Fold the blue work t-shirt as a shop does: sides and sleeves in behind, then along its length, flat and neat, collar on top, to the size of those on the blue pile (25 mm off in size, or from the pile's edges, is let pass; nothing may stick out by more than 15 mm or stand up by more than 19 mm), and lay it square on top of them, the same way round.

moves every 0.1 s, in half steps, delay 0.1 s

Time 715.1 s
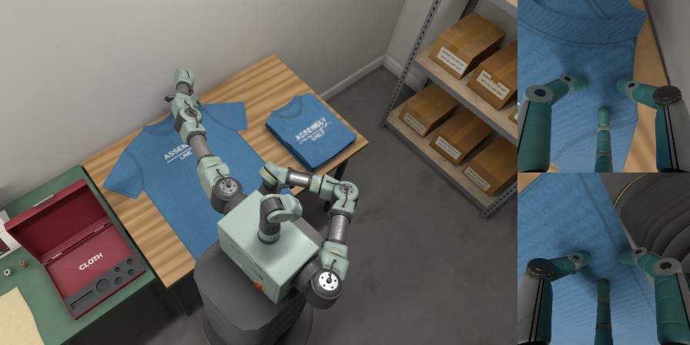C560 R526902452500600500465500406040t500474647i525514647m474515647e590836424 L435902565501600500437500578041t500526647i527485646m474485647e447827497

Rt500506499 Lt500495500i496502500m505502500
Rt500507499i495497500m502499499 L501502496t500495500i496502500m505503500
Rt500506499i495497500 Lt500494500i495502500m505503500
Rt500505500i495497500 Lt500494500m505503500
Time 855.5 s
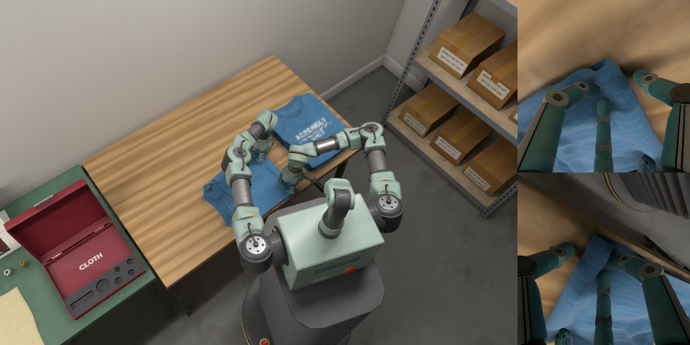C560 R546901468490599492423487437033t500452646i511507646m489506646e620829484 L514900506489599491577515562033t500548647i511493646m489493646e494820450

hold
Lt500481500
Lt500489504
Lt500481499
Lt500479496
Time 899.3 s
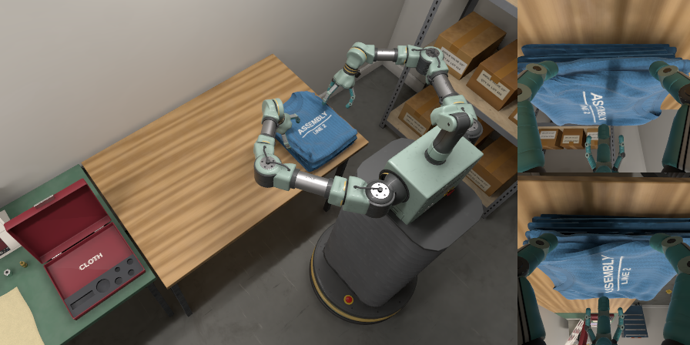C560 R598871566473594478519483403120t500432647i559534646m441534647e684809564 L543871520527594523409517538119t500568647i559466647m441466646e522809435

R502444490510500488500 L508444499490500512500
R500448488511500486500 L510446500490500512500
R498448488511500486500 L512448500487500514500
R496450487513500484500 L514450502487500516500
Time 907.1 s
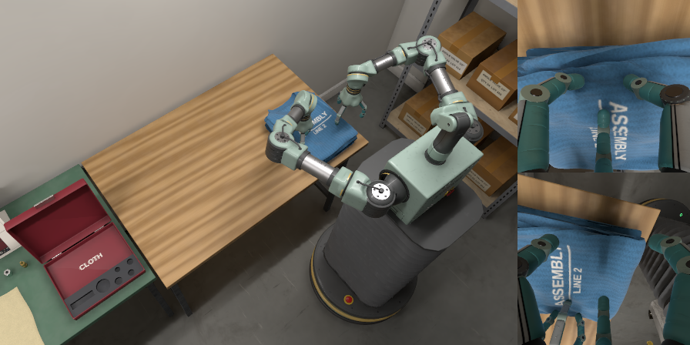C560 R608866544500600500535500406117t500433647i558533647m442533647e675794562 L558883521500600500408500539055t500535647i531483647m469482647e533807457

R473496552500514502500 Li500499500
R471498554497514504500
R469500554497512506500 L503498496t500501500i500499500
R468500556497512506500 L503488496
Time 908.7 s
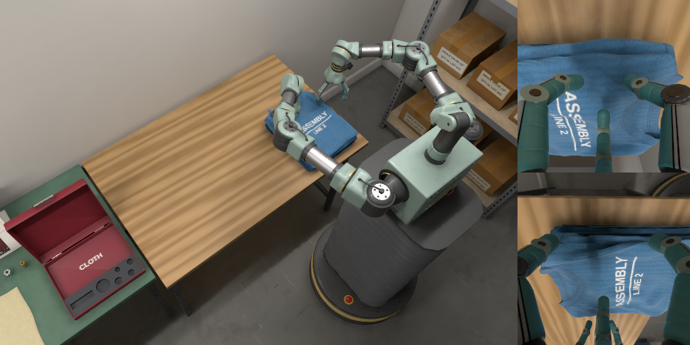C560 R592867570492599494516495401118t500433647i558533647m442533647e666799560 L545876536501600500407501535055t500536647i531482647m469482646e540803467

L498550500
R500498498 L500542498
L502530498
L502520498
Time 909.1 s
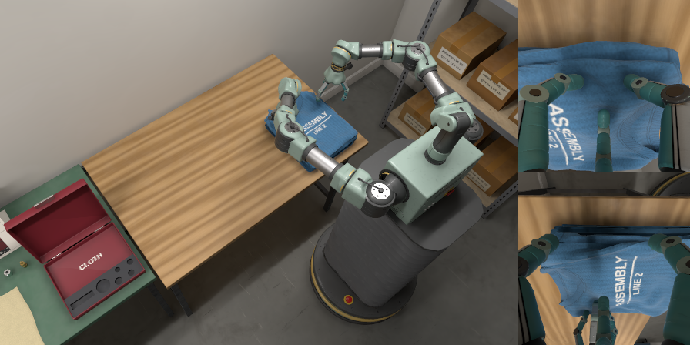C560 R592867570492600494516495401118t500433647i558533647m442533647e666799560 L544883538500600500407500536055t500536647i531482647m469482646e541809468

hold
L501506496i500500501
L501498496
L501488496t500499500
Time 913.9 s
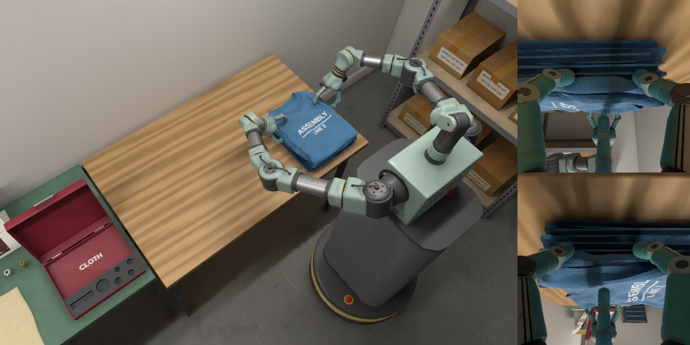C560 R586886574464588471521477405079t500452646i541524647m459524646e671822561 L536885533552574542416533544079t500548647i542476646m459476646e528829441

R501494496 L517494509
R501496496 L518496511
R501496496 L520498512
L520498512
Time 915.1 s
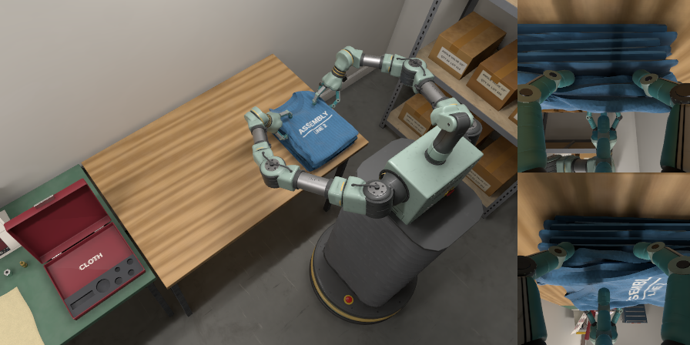C560 R586885574464589471521477405080t500452646i541525646m459524646e670821560 L541884537552575542416533544079t500547647i540475647m459476646e529829444

Rt500495500i504502500m495502500 Lt500506500i505498499m496498500
Rt500484500i513507500m488507500 L501498496t500516499i514493499m489494500
R504500499t500473499i523513499m481510500 L497498493t500527498i522488498m482490500
R506498501t500481500i525513498m484509500 L492498488t500527498i519490499m484491500
R509496506t500492500i511506499 L486500486t500520498i516493499
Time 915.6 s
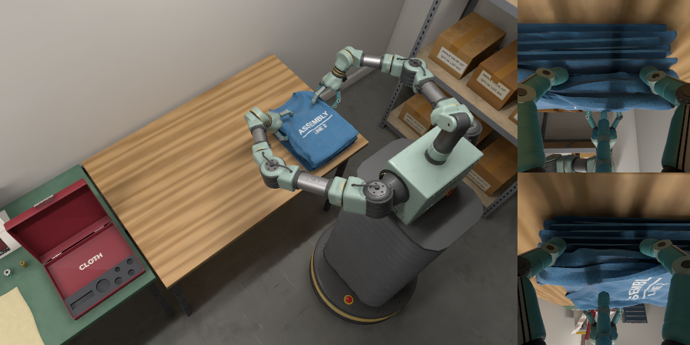C560 R586886574464588471521477405107t500436647i553531647m448530647e671821560 L541884537552574542416533544103t500561646i551469647m449470647e529829444

R513496508t500501500i501500500 L481502481t500512499i511496499
R515496509t500502500i496498501 L475500478t500497501i511499498
R517494509i497498501 L474496475t500491502i499502500
R517492507500500498500 L472492473500500502500t500491502i495503501
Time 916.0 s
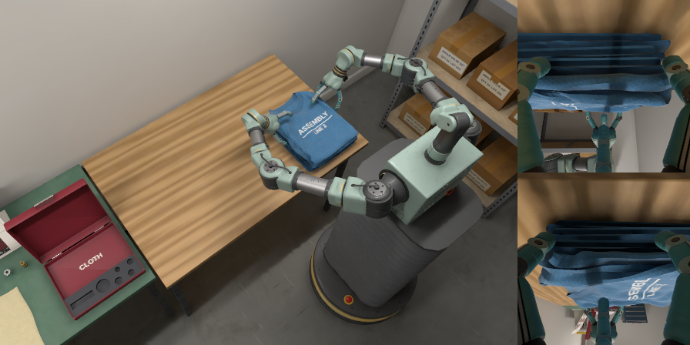C560 R587886575464588471521477405127t500429646i563536646m439535646e672821561 L538884534552575542416533544135t500580645i567462646m439465647e528829442

R517488509503500496500 L472490473497500504500t500495501
R517484509503500494500 L474486473495500507500i496501501
R517478509505500493500 L477482478492500511500
R515470507508500491500 L483474481489500514500
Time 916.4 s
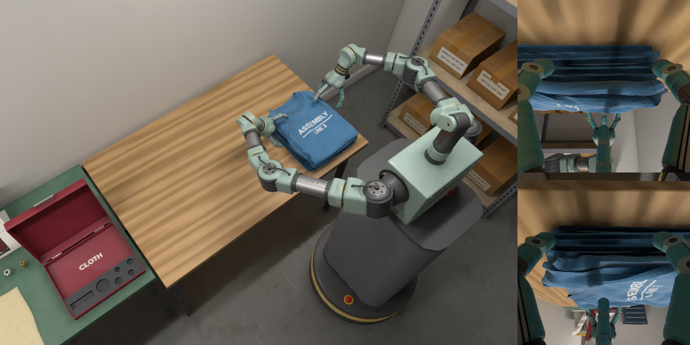C560 R590885577465589471520477405126t500429646i562536647m439535646e673820561 L533883530551576541416533543126t500571647i562464647m439465647e526827440

R512460504510500489500 L488462486485500520500
R510452502513500486500 L494450489482500523500
R506444499513500484500 L499444494480500525500
R505440495513500482500 L505440495479500527500
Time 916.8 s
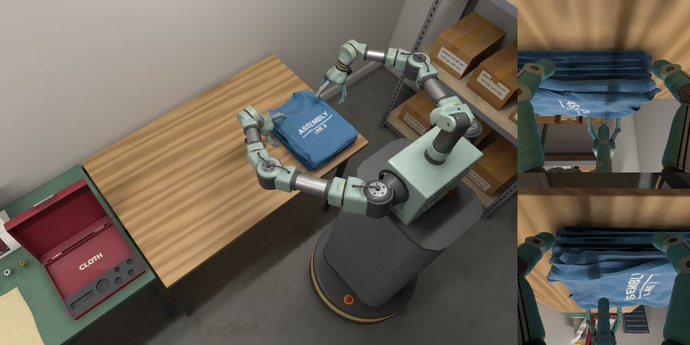C560 R592879578470592476519481404126t500429646i562535647m439535646e673815562 L530879528543583535413528541125t500570647i561464647m439465647e525820439

R505436485513500484500 L517438495480500525500
R506434475513500484500 L528436492479500527500
R508432463513500484500 L540434489480500525500
R509430457513500482500 L547430486480500525500
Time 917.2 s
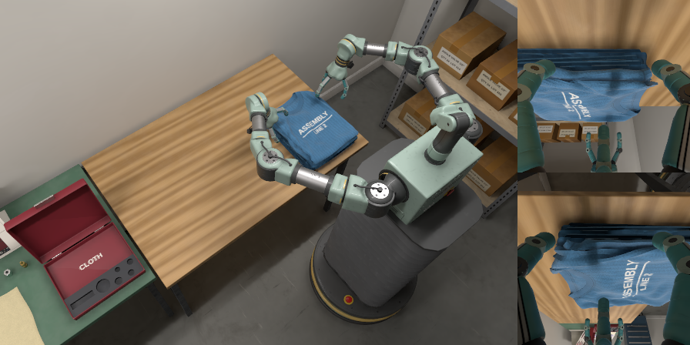C560 R593870577479596483517487402126t500429646i562535647m439535646e671805562 L531869527530592525409519538125t500570647i561464647m439465647e525810442

R510428453513500482500 L549428484480500525500
R510424453513500482500 L549426486480500525500
R509422457513500484500 L547424488480500523500
R507420459513500484500 L544422489480500521500
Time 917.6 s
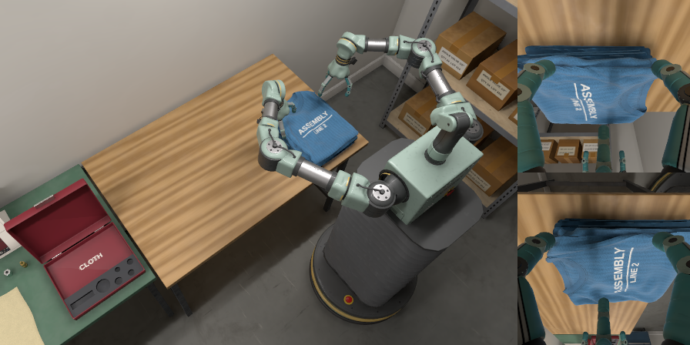C560 R594858570489599491516493402126t500429646i562535647m439535646e670795561 L538858524516598514407510536125t500570647i561464647m439465647e526798445

R505420460513500484500 L542420491482500521500
R503420460513500484500 L542420493482500521500
R502424464511500486500 L538426492485500518500
R503434468508500487500 L534434493487500514500
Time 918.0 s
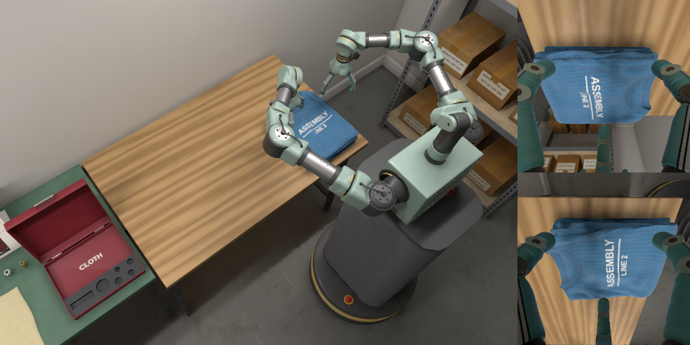C560 R595845564497600499516499401126t500429646i562535647m439535646e667784558 L544846523504600504406502535125t500570647i561464647m439465647e531785450

R504452478506500491500 L525450494490500511500
R503468484505500493500 L519466497
R501482492503500496500 L509482497
hold
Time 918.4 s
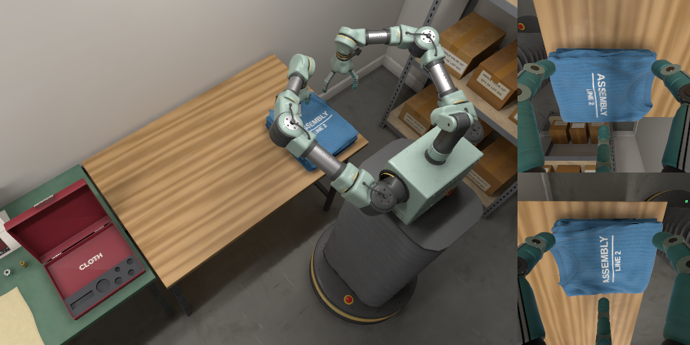C560 R595837560503600503516502401126t500429646i562535647m439535646e664776554 L548836522497600497406498535125t500570647i561464647m439465647e536777454

hold
hold
Lt500501500m501500500
L502498500t500493500i493505500m508505500
L500502502t500489500i490506500m510506500
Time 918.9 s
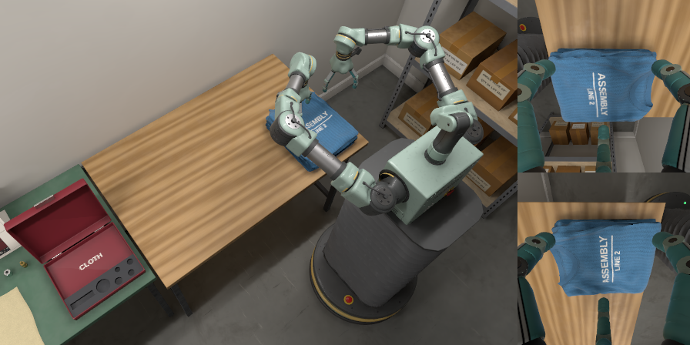C560 R595836560504600503516503401126t500429646i562535647m439535646e664775554 L549836522496600497406498535125t500571647i561464647m439465647e537776454

L496508510t500490500i490506500m510506500
L491516515t500493500i490506500m510506500
L488524522502500498500t500496500i490506500m510506500
L486532526t500495500i490506500m510506500
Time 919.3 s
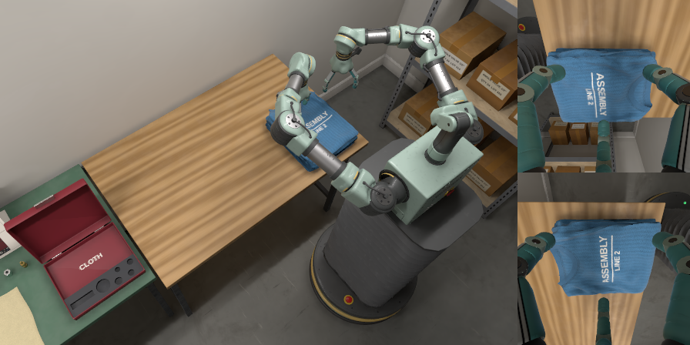C560 R595836560504600503516503401126t500429646i562535647m439535646e664775554 L548837524497600497406498535099t500559647i550471647m451472647e537777456

L483538532505502497500t500493500i490506500m510506500
L482542534t500492500i490506500m510506500
L480546535503500496500t500491500i490506500m510506500
L480546535502500498500t500490500i489506500m511506500
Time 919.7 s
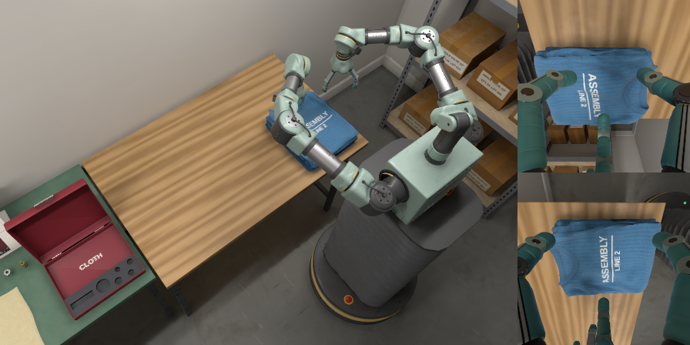C560 R595836560504600503516503401126t500429646i562535647m439535646e664775554 L546842528498600498407499535079t500553647i539477647m461478647e538782459

L482548534502500498500t500488500i489506500m510506500
L483550532502500498500t500488500i495503500m505502500
L483550528t500487500i496502500m504502500
L483550528t500496499i494503498m505503498
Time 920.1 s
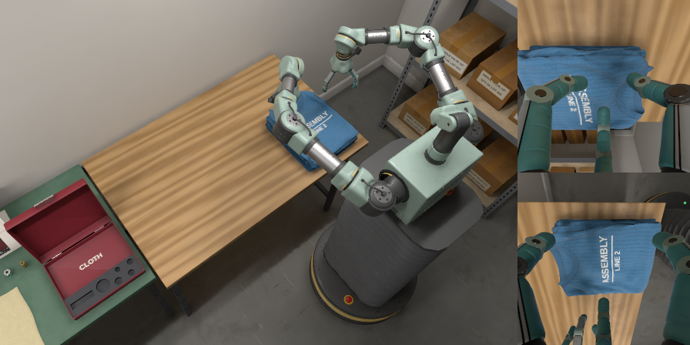C560 R595836560504600503516503401126t500429646i562535647m439535646e664775554 L542852535500600499407500536049t500538647i526485647m474485647e540788464

L484550526502500500500t500489496i483510493m517510493
L486554526t500496499i497502499m503502499
L486556524t500489497i491505496m509505496
L486556522t500502502i509495504m491495504
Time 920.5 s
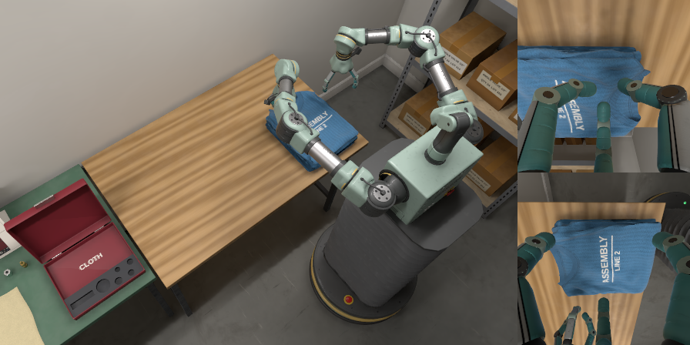C560 R595836560504600503516503401126t500429646i562535647m439535646e664775554 L539861540500600500407500536025t500526645i515491643m485491643e543795469

L487554518t500503502
L491550515
L494546509
L499540506i501499500
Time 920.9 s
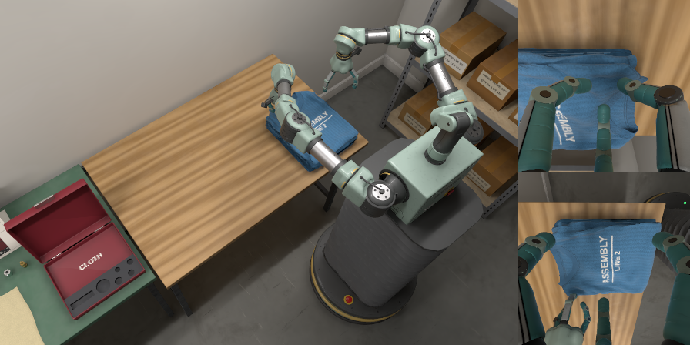C560 R595836560504600503516503401126t500429646i562535647m439535646e664775554 L536870544500600500407500536038t500528646i523487647m477487647e546802474

L500536502
L502536498
L502536498
L503536496
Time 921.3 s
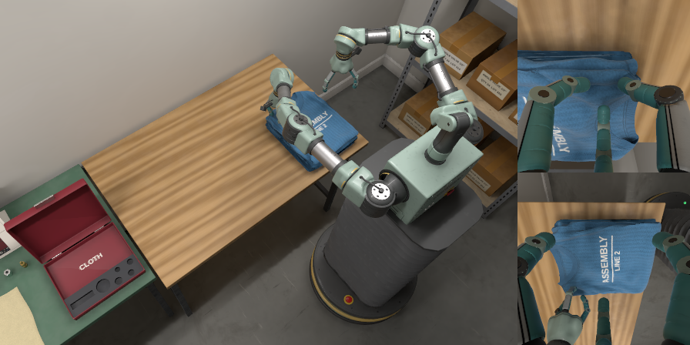C560 R595836560504600503516503401126t500429646i562535647m439535646e664775554 L536877545500600500407500536039t500528647i524486647m476486647e548806476

L503532496
L501528496
L501524496
L503520494
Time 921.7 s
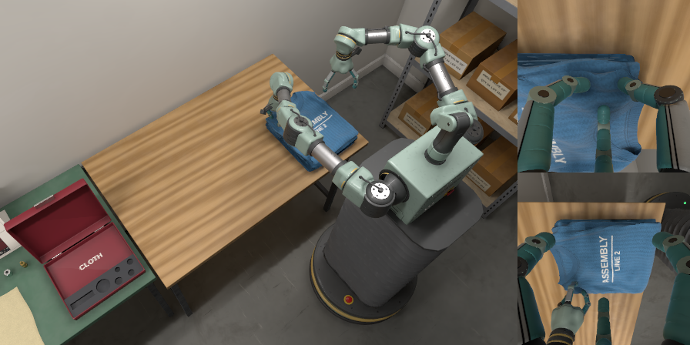C560 R595836560504600503516503401126t500429646i562535647m439535646e664775554 L535883545500600500407500536039t500528647i524486647m476486647e549810476

L503514494
hold
L503508496
Li501499500
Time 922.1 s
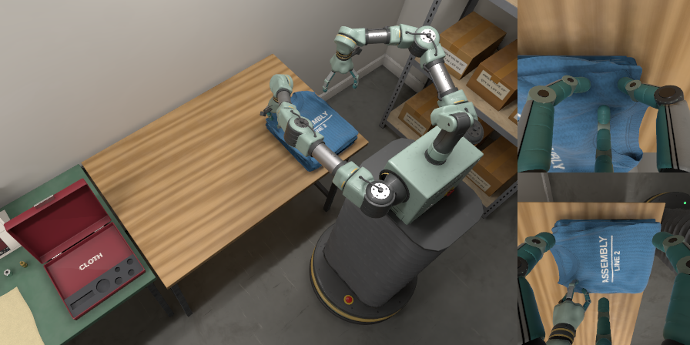C560 R595836560504600503516503401126t500429646i562535647m439535646e664775554 L535885545500600500407500535039t500528647i524487646m476486647e550812477

hold
L503506494
Li500499501
hold
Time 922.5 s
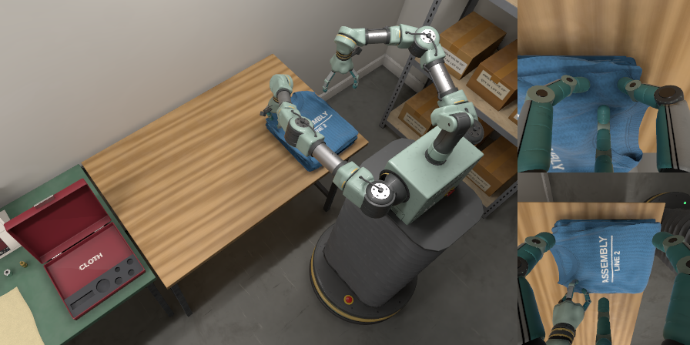C560 R595836560504600503516503401126t500429646i562535647m439535646e664775554 L535885545500600500407500535039t500528646i524486646m476486647e550812477

Lm499499500
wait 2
L503498494m499499500
L503486494i501499501
L503470494i501499501
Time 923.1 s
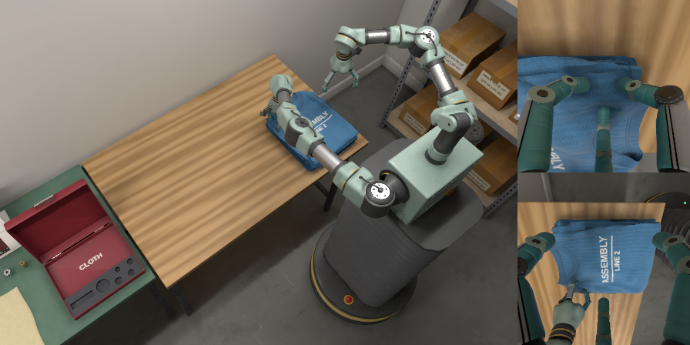C560 R595836560504600503516503401126t500429646i562535647m439535646e664775554 L535885545500600500407500536039t500528646i524486646m476486646e550812477

L503454494i501499501
L508442489i500499501
L513442482i499500500m500501500
L526454468
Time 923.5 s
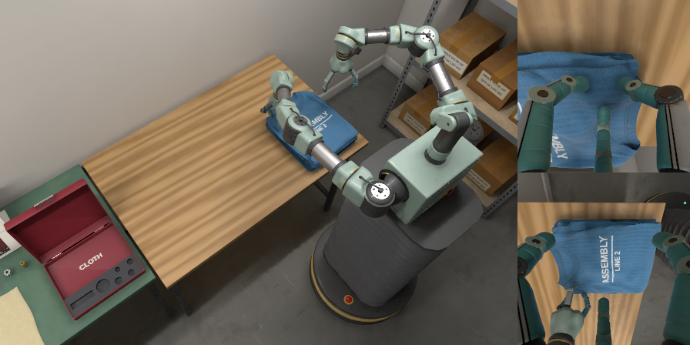C560 R595836560504600503516503401126t500429646i562535647m439535646e664775554 L536879545500600500407500536041t500528647i525485647m475485646e548808476

L536468455
L543486446
L545500447
L538518456
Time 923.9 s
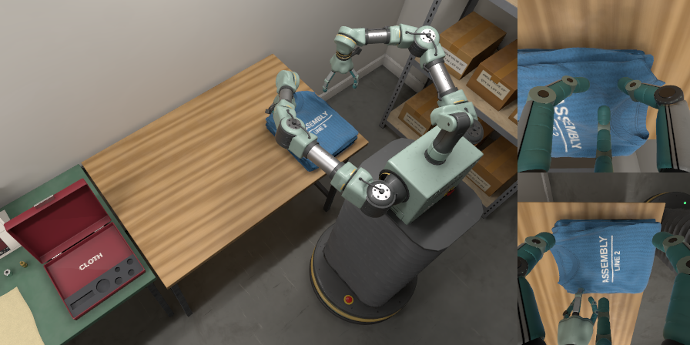C560 R595836560504600503516503401126t500429646i562535647m439535646e664775554 L541874538500600500407500536040t500528647i524485647m475486646e542803469

L528530468
L515540480
L508544489
L505542495
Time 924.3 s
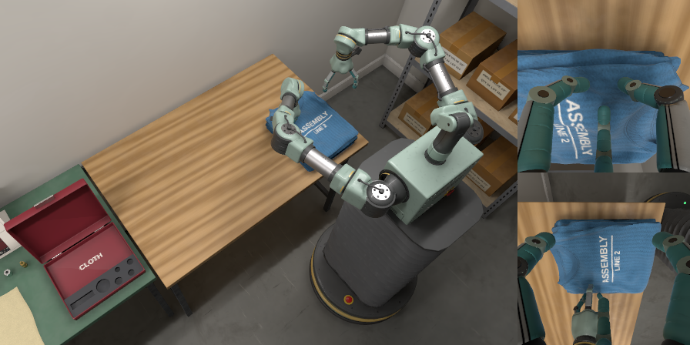C560 R595836560504600503516503401126t500429646i562535647m439535646e664775554 L546879533500600500407500536040t500528647i524485647m475486646e538804464

L503536496
L502526498
L500520498
hold
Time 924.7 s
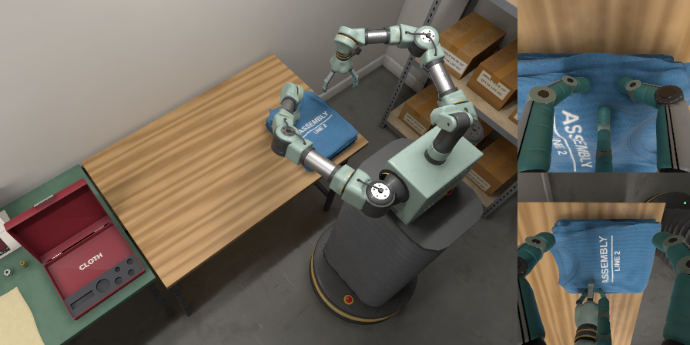C560 R595836560504600503516503401126t500429646i562535647m439535646e664775554 L546885533500600500406500535040t500528647i524486647m476486646e538808465

Li501500500
Lm500499501
hold
hold
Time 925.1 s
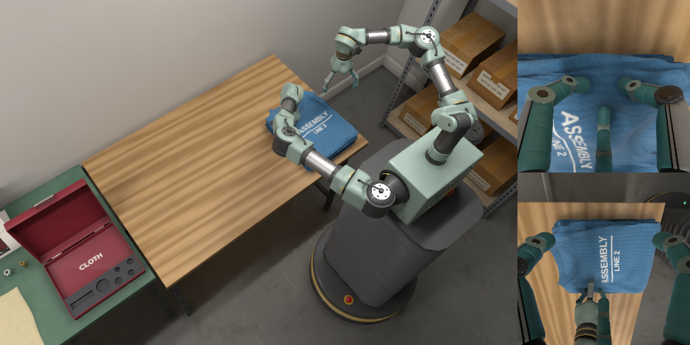C560 R595836560504600503516503401126t500429646i562535647m439535646e664775554 L546885533500600500407500536039t500528647i524486646m476486646e538809465

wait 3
Li500501501m499500501
hold
hold
L501502496t500510500i509496500m490495501
L501494496t500521500i519491500m481489500
L501480496t500532499i529484499m470483499
L503464496t500539496i536479496m463479496
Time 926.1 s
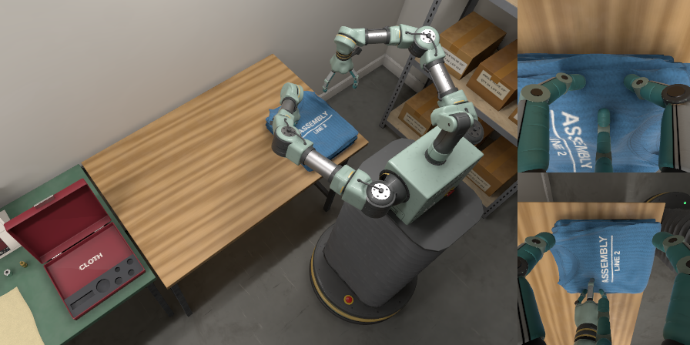C560 R595836560504600503516503401126t500429646i562535647m439535646e664775554 L546885533500600500407500536062t500541647i534481647m467481647e538809465

L503442496t500541493i532481496m460477492
L503428496t500522498i513492500m476486495
L504418490t500500502i500499502m498499501
L505416485t500489504m510506504
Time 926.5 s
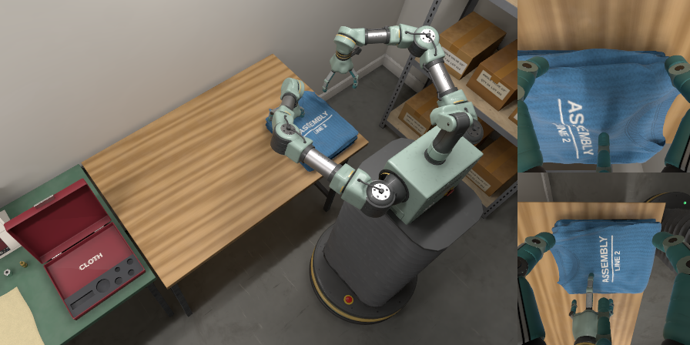C560 R595836560504600503516503401126t500429646i562535647m439535646e664775554 L546876533500600500407500536142t500583642i566462645m427458642e537804464

L506416479t500490503i496502501m511506504
L506416475
L509416473
L509416473
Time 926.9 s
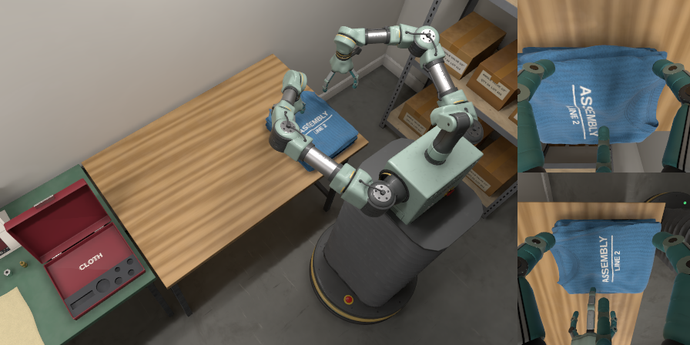C560 R595836560504600503516503401126t500429646i562535647m439535646e664775554 L546863530500600500407500536126t500571646i561465646m438464646e536795461

L510416475500500502500
L508416477498500502500
L508418477497500504500
L508422477495500503500
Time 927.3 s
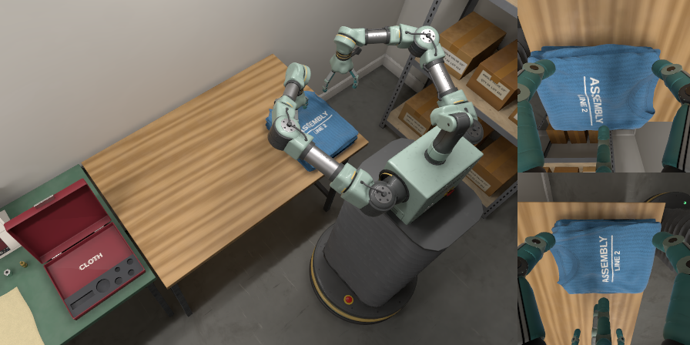C560 R595836560504600503516503401126t500429646i562535647m439535646e664775554 L548849526499600500407499535125t500571647i561465646m438464646e535786457

L510430477495500505500
L510442479
L507456485497500504500
L504470490
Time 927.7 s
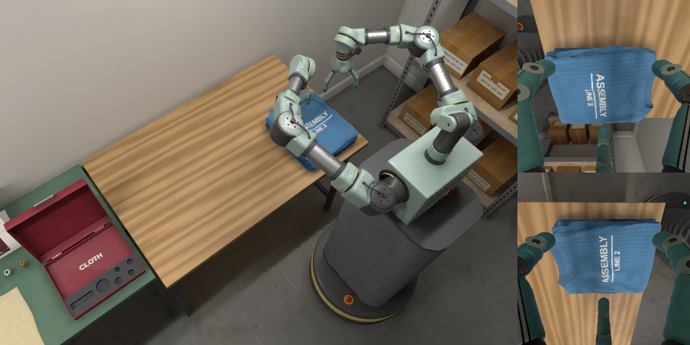C560 R595836560504600503516503401126t500429646i562535647m439535646e664775554 L549838523497600498407498536125t500571647i561465646m438464646e536778455

L503484494498500502500
L503492496
hold
hold
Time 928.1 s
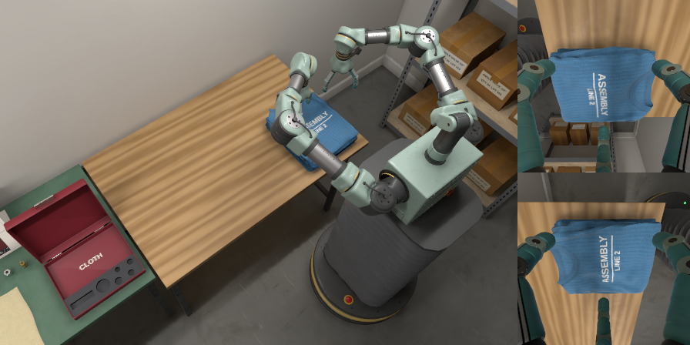C560 R595836560504600503516503401126t500429646i562535647m439535646e664775554 L549836522496600497407497536125t500571647i561465646m438464646e537775455

R502502498t500504500i497498500m504498500 L500502498t500497500i496502500m505503500
R504506501500500502500t500511500i490494500m511494500 L496506497502500498500t500489500i489506500m512507500
R505516505497500504500t500511500i490494500m511494500 L492516497505500495500i489506500
R507526509495500507500t500508500i490494500m511494500 L488526496505500493500t500492500i489506500m511507500
R508538513492500509500t500505500i490494500m511494500 L485538495508500491500t500495500i489506500m511507500
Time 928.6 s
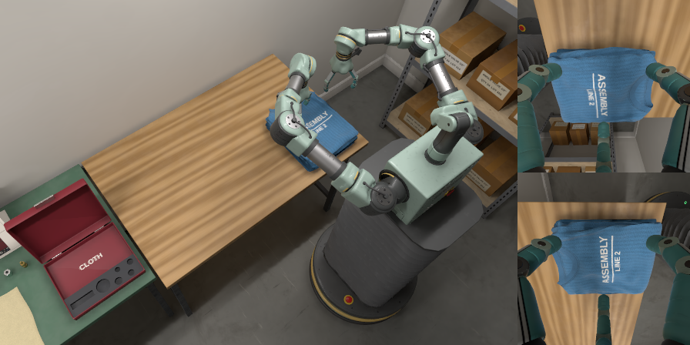C560 R595837561504600503516502401107t500438646i554531647m447530646e664776554 L548837522497600498407498536106t500562647i553470646m448470646e536776454

R510548516490500512500t500504500i490494500m511494500 L483548495510500489500t500496500i489506500m511506500
R511554520489500514500t500506500i490494500m511494500 L479556494513500486500t500494500i489506500m511506500
R511558520489500514500t500508500i490494500m510494500 L479560492513500484500t500492500i490506500m511506500
R511560520489500516500t500509500i490494500m509494500 L477560492513500482500t500491500i491506500m509505500
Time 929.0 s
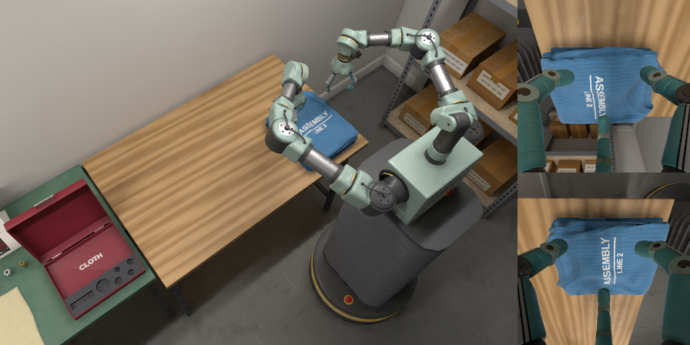C560 R596844563498600498516498401084t500445646i542524647m460523646e668783558 L545844522503600502407502536082t500556647i540476646m460477646e532783450

R511558520487500516500t500509500i495497500m504497500 L477558494513500482500t500490500i496503500m504502500
R511558520487500516500t500512500i495498500m504498500 L477556494515500482500t500488500i496502500m503502500
R509556520487500516500t500508500i499500500m501500500 L479556494515500484500t500492500i499500500m500500501
R509556518487500518500t500506499i489494497m511494497 L479556494515500482500t500494499i489506498m511506498
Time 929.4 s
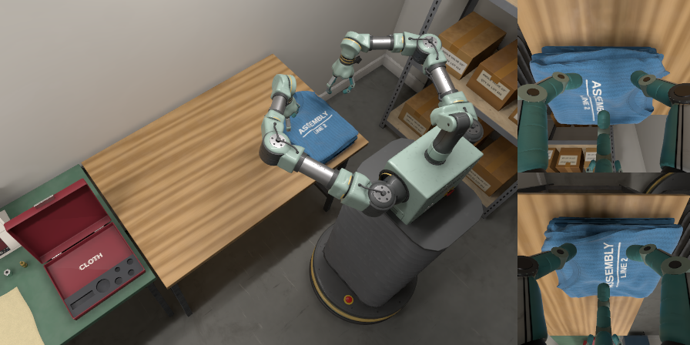C560 R597854567489599491516493402064t500457646i534519647m467519647e674792562 L542855521513599510407509536062t500543647i533481646m468481646e527793445

R509556518487500518500t500502500i498499500m501499500 L479554494515500482500t500497500i499501500m501500500
R509554518485500520500t500506499i493496498m506496498 L479554494517500481500t500493499i493505498m508504498
R507554517485500520500t500515497i485491495m514492495 L479552492517498481500t500498501i504498501m496498501
R508554515485500520500t500501500i499500500m500500501 L479552492518500479500
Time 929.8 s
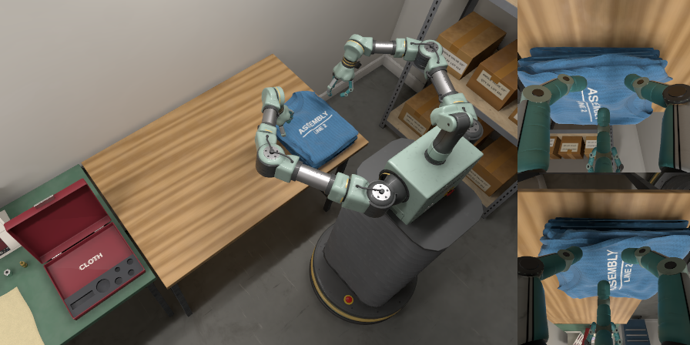C560 R598863569481597484517487402052t500462646i528517646m473516646e680802564 L539863521521596517408514537051t500537646i528484646m473484646e524803439

R508554515485500520500i507504502m493504502 L479550494518500479500
R508550513485500520500t500493502m489506503 L481550495518500479500
R506548513484500522500 L485548495517500481500
R507544509485500520500 L490546496515500480500
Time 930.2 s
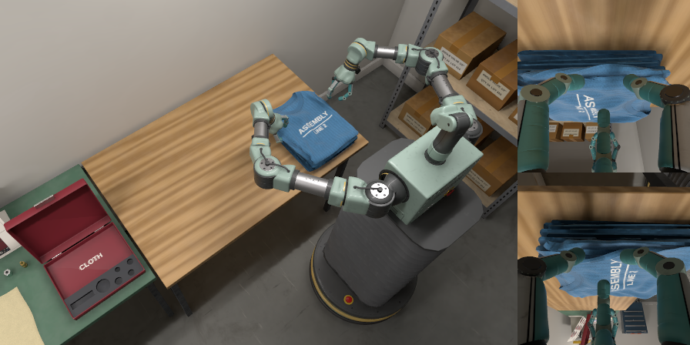C560 R599873572469591474519479404051t500465646i528517646m472516646e684812564 L535873520534590527411522539054t500536647i531483647m470483647e522813434

R505542505487500520500 L495542495515500482500
R504538501487500518500 L499542496515498482500
R502536498487502518500 L501540496515498482500
R502530498487502516500 L502534498513500484500
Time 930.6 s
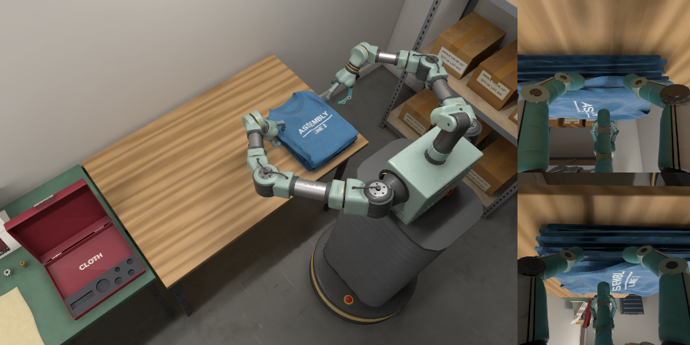C560 R599881574459585466522474406055t500464646i530518646m470517646e687820564 L533880520543583535413528541054t500536647i531483647m470483647e522821430

R501524496490502512500 L502528500510500488500
R497516493 L508518503
R493512491497500504500 L511512506
R488506486 L519506509
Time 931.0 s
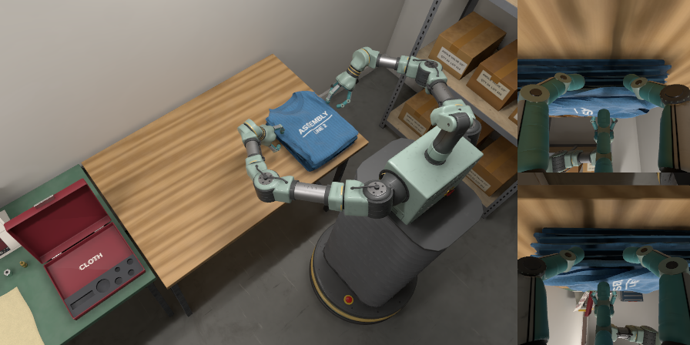C560 R599885573453579462523469408055t500464646i530518646m470517646e688826563 L534886520550577540415532543054t500536647i531483647m470483647e523827429

R486504486 L520504512
R486500486 L520500512
R488498486 L520498512
R490496488 L518496511
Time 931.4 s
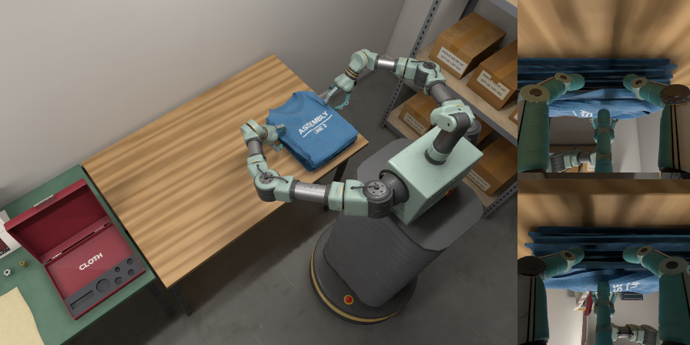C560 R597887572452579461524469408055t500464646i530518646m470517646e687827562 L536887523550577541416532543054t500536647i531483647m470483647e524828431

R490496488 L518494511
R491496490 L516494511
R493496491 L515492509
R493494491 L513492508
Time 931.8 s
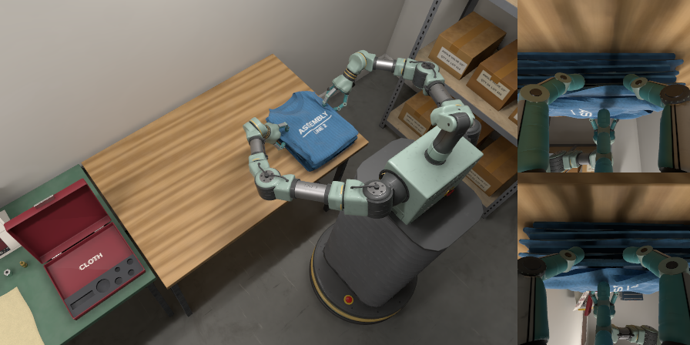C560 R594887570452579461524469408055t500464646i530518646m470517646e686827562 L539887525550577541416532543054t500536647i531483647m470483647e524828432

R495494491 L511490506
R495492493 L511490506
R497494493 L513492506
R497494493 L513492506
